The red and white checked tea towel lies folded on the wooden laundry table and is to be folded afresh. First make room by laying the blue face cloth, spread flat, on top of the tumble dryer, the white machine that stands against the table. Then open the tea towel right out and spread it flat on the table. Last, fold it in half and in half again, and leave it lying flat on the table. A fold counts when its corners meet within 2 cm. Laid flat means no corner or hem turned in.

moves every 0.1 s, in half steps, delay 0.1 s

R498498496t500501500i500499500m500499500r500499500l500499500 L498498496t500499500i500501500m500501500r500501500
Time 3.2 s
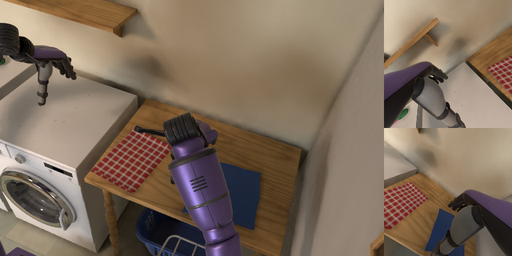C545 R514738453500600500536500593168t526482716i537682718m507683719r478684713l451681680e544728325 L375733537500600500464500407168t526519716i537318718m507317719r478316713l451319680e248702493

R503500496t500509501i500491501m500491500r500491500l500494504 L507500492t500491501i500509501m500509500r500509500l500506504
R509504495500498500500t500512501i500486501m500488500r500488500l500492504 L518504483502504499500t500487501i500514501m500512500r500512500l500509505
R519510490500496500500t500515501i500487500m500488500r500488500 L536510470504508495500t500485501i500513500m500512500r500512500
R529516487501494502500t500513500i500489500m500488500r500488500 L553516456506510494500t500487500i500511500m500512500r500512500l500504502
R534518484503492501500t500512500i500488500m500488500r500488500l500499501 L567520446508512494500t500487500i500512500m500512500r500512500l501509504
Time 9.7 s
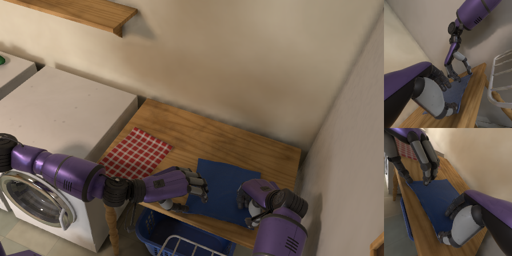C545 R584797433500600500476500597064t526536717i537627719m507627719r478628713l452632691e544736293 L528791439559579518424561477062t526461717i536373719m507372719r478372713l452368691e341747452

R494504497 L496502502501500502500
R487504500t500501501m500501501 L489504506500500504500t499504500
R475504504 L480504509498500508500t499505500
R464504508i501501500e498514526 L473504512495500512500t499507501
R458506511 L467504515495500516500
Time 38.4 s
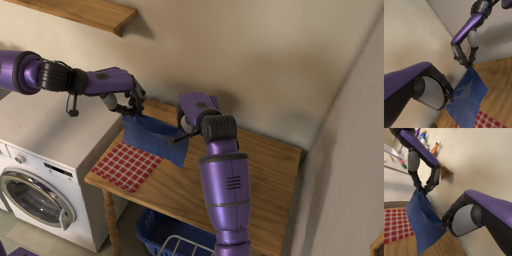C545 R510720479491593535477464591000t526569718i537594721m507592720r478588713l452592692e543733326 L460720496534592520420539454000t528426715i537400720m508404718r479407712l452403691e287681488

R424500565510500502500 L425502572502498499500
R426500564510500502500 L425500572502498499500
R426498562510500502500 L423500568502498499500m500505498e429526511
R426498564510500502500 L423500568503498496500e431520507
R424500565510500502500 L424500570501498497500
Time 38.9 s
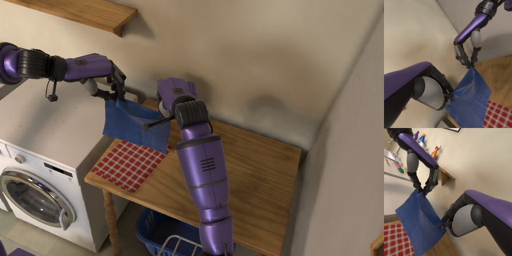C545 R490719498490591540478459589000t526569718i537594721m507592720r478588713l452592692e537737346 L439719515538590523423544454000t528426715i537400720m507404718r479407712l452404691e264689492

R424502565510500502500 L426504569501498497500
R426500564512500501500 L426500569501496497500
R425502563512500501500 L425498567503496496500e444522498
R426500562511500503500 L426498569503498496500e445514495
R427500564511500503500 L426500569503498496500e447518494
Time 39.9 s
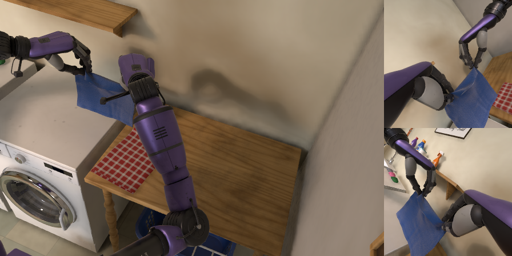C545 R450719536487586549479449584000t526569718i537594721m507592720r478588713l452592692e514742383 L398720555544585529428553455000t528426715i537400720m507404718r479407712l452404691e224698489

R426502564510502502500 L426500569502496495500e470514491
R426504562512500501500 L426502566503496496500e478516493
R431504562512500501500 L431502566503496496500e486514496
R441508559510502502500 L441506559e495512498
R464504535 L465502537
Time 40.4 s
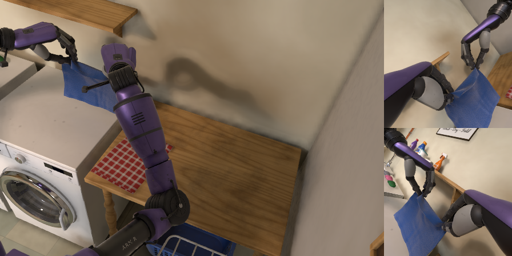C545 R430720555487584553479446581000t526569718i537594721m507592720r478588713l452592692e498741399 L379720575548582531431557455000t528426715i537400720m507404718r479407712l452404691e211700485

R488502507 L489500508
hold
R504502495
hold
L497502499
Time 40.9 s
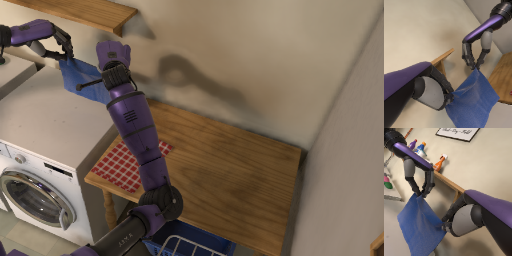C545 R425720560487582556480443580000t526569718i537594721m507592720r478588713l452592692e494742401 L374720579548582532432557454000t528426715i537400720m507404718r478407712l452404691e209700484

R499498498
R499498498
hold
hold
hold
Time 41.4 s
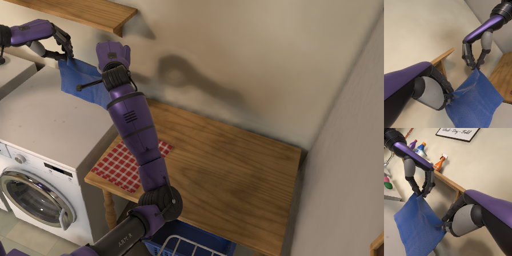C545 R425721560486582556480443580000t526569718i537594721m507592720r478588713l452592692e494742402 L374720580547582532432557454000t528426715i537400720m507404718r478407712l452404691e209700484

hold
hold
R475504525 L475502525
R449510554 L451510553
R435514569 L436514568
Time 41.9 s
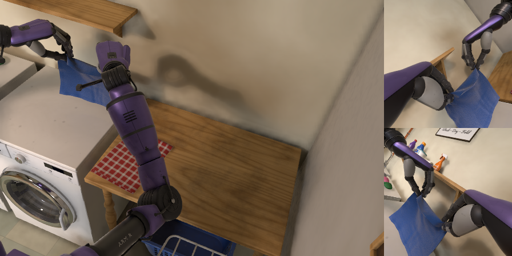C545 R424721562486582556480442579000t526569718i537594721m507592720r478588713l452592692e492742403 L373721582547582532432557454000t528426715i537400720m507404718r478407712l452404691e209701484

R435512566 L436516568
R443506560 L444506561e524530510
R445504554 L446508556502498499500e527524513
R445512541504502500500 L446514543
R450520520 L450522522499496503500
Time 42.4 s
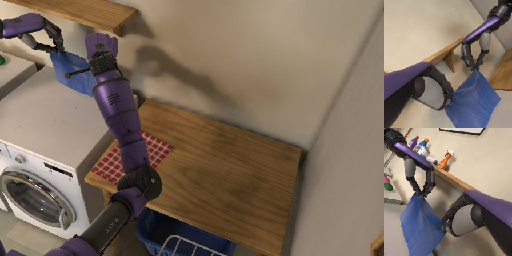C545 R407725581486583553479445581000t526569718i537594721m507592720r478588713l452592692e473735416 L356724600548582531431557455000t528426715i537400720m507404718r478407712l452404691e207706483

R458522486504500500500e478520505 L459520488500498504500
R466524457502500499500 L466520457498500505500
R467526443497498499500 L469524442498500508500
R465534442492496498500 L469530442496502509500
R467540443489496497500 L471536441494504510500e484506491
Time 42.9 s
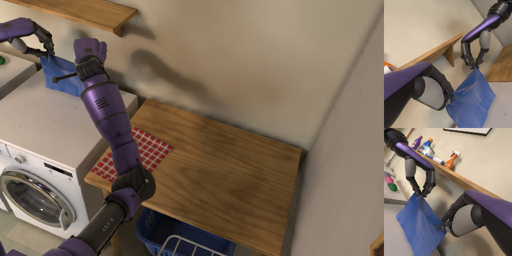C545 R396732576486584553479446581000t526569718i537594721m507592720r478588713l452592692e470740415 L345732596545584530430554454000t528426715i537400720m507404718r478407712l452404691e198708479

R468540440487494498500 L474538439491506509500e490506494
R470538439486494496500 L475536436492506511500e494504497
R473544437484494495500 L475542436491506514500
R473550437481494494500 L478548437490504515500
R473548440481494494500e499502498 L479548439489504513500r500501500
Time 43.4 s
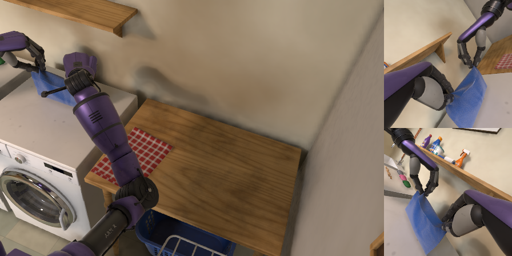C545 R388743560487588545475453585000t526569718i537594721m507592720r478588713l452592692e473749411 L337743579539589526424546454000t528426715i537400720m507405718r478407712l452404691e186708472

R473548440481496494500e497500499 L478546437490506515500
R473546437481496494500 L477544435490506515500
R473548437481494494500 L477548435490504515500
R475548441481494494500 L478550437490504515500
R474550439481496494500 L478550437490506515500
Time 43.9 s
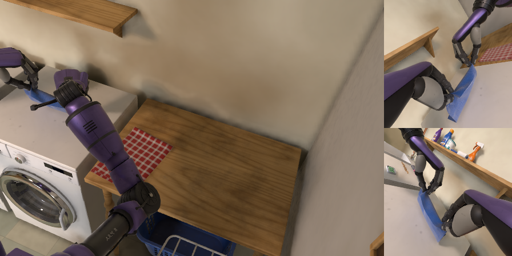C545 R382756544490593534471464589000t526569718i537594721m507592720r478588713l452592692e475753409 L331755564530593519419536453000t528427715i537400720m507405718r479408712l452404691e179708466

R473550437482496496500 L478546437490506515500e508502507
R473548437484494495500 L480546436490504515500e508500507
R475548441483494493500 L479546439490504515500e508506507
R476546447483496493500 L482546444491504514500e516508512
R478548455484496495500 L483548455491504514500e517506516
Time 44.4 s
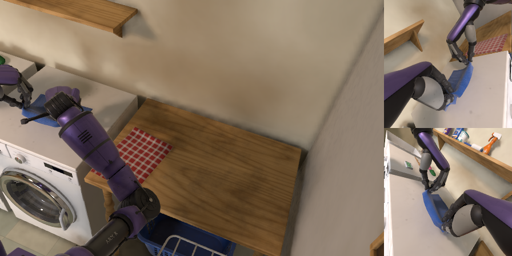C545 R375771525493597521467478592000t527569718i537594721m507592719r478588713l452592692e475758406 L324770544518598511414522454000t528427715i537400720m507405718r479408712l452404691e174709462

R489542474486496496500 L490544473492502511500
R497542490486498496500m500493497 L497540490493502508500
R502534504489500497500 L501536502495502507500
R501530506492500498500 L503532505495500507500
R503522505e494498501 L505520504
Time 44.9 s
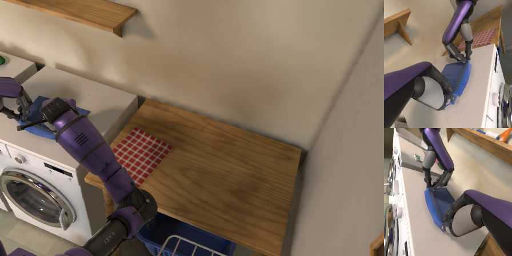C545 R372783519496599510465489593000t527569718i537594721m507592719r478588713l452592692e472760407 L322783538510599505412512455000t528427715i537401720m507405718r479408712l452404691e175710463

R504514503 L502512504499500503500
R502504499500500500500
hold
hold
hold
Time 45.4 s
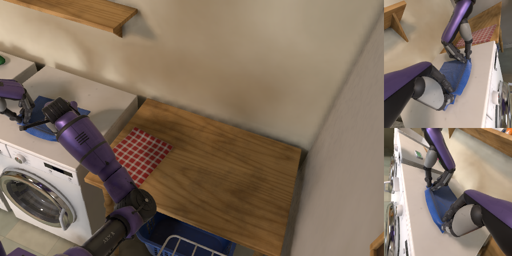C545 R372787520497600508464491593000t527569718i537594721m507592719r478588713l452592692e472760407 L322787539508600503411509455000t528427715i537401720m507405718r479408712l452404691e178711465

hold
hold
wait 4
Rt502520493i499488496m500499498r499505500l499504500 Lt500491496i499510496m500500499r499496501l500497500
Rt501500497i500505498m500511499r500510499l498513500 Lt499507501i499497499m500490501r499488501l500489500
Rt500482499i500517499m500519500r500517500l497522501 Lt499521503i499487500m500484501r500485500l500481500
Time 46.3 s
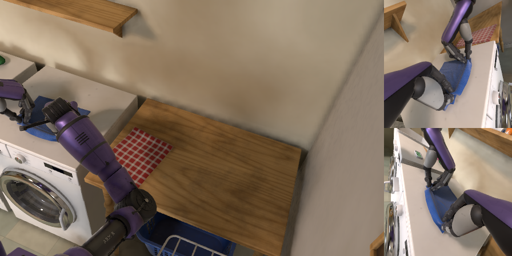C545 R372787520497600508465491593000t527569718i537594721m507592719r478589713l452593691e472760407 L322787539508600504411509454000t528427715i537401720m507405718r478407713l452403691e178711465

Rt500479500i499519499m500520501r500523501l500517500 Lt499524503i500485500m500483501r501490498l501486500
Rt499481501i499517500m500513501r500517501l501511499 Li500488501m500489501r500487500l500489500
Rt500494501i500507500r500509500l502507499 Li500496500
Ri500501500 Lt500501500m500499500
R498496496t500501500
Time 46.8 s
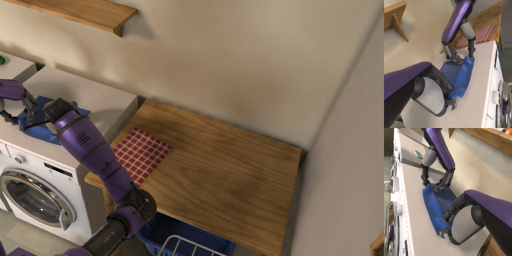C545 R373787520497600508464491593042t526548718i536616719m507615719r478616713l451617691e472760407 L322787539508600504411509454040t526451718i537385720m507385719r478385713l452382691e178711465

R498488496i500499500 L498488496
R500474496 L497476495
R503454489 L494454494
R507438483499504498500 L494438492
R517430473496512497500 L491430487
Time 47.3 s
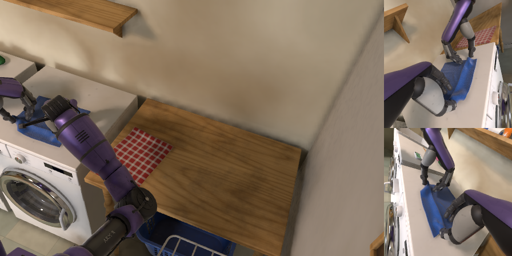C545 R373782519497600508465491593041t526549718i537615719m507615719r478616713l452619691e472758407 L322782539508600504411509454040t526451718i537385719m507385719r478384713l452381691e177709464

R523434463492518498500 L491434480
R528442455489522497500 L494440476
R532448454488522495500e512452514 L496448475e513484511
R527460461488518495500e525436514 L498462479498502501500
R518472474491512496500e524434512 L497472486
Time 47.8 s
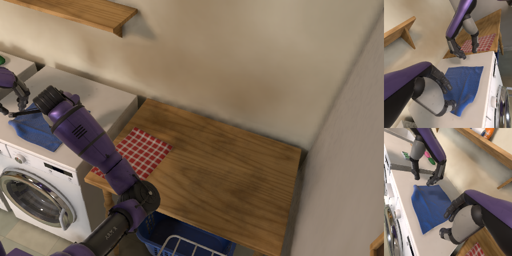C545 R380766509498600504482495598041t526549718i537615719m507616719r478616713l452620691e475749410 L320765534508600505412509454040t526451718i537385719m507385719r478384713l452381691e174705462

R509486486492506498500e512458510 L496488493
Re501482506 L499494498
hold
hold
hold
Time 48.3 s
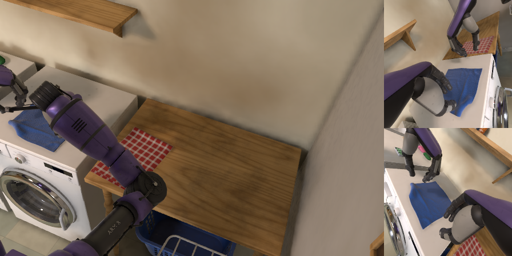C545 R383762505500600500488500599041t526549718i537615719m507616719r478616713l452620691e480740411 L320762532508600504411509455040t526451718i537385719m507385719r478384713l452381691e174703461

hold
hold
R502496495
hold
hold
hold
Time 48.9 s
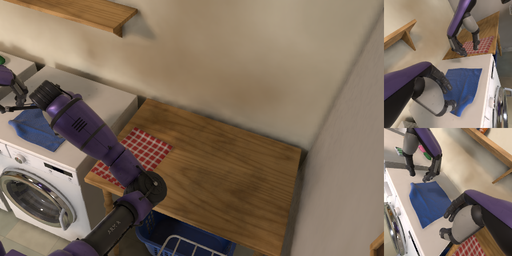C545 R383762505500600500488500599041t526549718i537615719m507616719r478616713l452620691e480739411 L320762532508600504411509455040t526451718i537385719m507385719r478384713l452381691e174703462

Lt500501500i500499500m500499500l500499500
R503500494500504500500e504498498 L505500502t500505500i500495500m500495500r500495500l500494500
R512504489500510500500e513488495 L514504509500498500500l500495500
R524510485500520500500e523482492 L526510518499496503500
R535516481500526500500e521494489 L535514524499496503500
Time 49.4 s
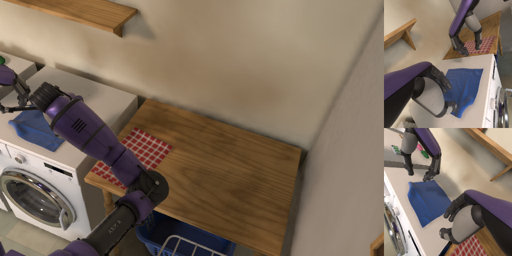C545 R385763504500600500494500600041t526549718i537615719m507616719r478616713l452620691e482738411 L321763534508600503412508454049t526456718i537381719m507381719r478379713l452376691e175703463

R541518478500530500500 L540516529501494502500
R541520476497530499500 L541516530501494502500
R541522476496530497500 L542518532503494501500
R541522478496532497500e503510496 L543518534503494501500
R540522477496532497500e508494498 L542518532503494501500
